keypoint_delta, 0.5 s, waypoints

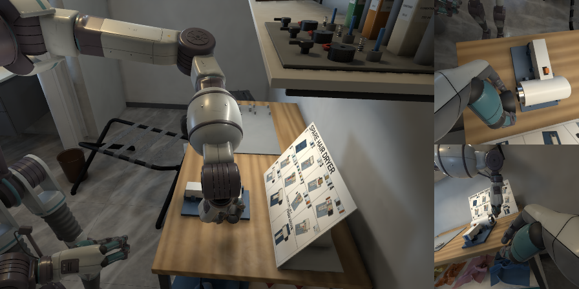R -272 662 481, 40 50 77, 92 -25 -32, 6, tips 22 45 153, 30 71 155, 6 71 154. L 53 628 569, 59 68 43, 75 -67 3, 34, tips 21 -20 153, 21 -94 155, 9 -55 80. Base. Camera 728, 1 56 83, 100 -2 0

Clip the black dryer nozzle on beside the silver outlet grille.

R500500500495501501504498499t500500499i500500500m500500500 L494547505485502515507479523t501493499i501507499m500500500 B500500500
